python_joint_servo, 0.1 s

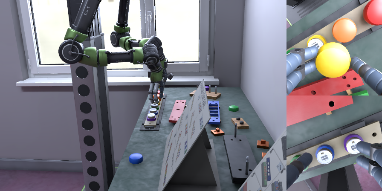R joints -16 -35 124 35 -69 116, 251 -109 117, 0 0 -100, -29 -96 0, 64, tips 0 -41 146, 12 40 146, -12 40 147. L joints -48 -29 123 -35 -102 -83, 239 123 123, -7 -4 -100, 57 82 -7, 44, tips 0 30 145, 12 -31 147, -12 -31 147. Torso joints 708. Base. Camera 402 -1485 557, -15 94 -29, 99 15 -5
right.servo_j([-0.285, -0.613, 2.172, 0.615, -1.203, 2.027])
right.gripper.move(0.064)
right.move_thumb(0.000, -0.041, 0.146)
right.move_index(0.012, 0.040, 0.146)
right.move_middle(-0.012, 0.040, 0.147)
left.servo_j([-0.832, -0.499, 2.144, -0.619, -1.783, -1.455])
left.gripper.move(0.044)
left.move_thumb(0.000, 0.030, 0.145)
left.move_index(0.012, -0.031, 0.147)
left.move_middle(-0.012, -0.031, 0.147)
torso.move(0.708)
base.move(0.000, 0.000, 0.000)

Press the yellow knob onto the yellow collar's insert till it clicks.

right.move_index(0.012, 0.040, 0.147)
left.servo_j([-1.088, -0.457, 1.994, -0.631, -1.737, -1.301])
left.gripper.move(0.029)
left.move_thumb(0.000, 0.016, 0.142)
left.move_index(0.012, -0.020, 0.144)
left.move_middle(-0.012, -0.019, 0.144)
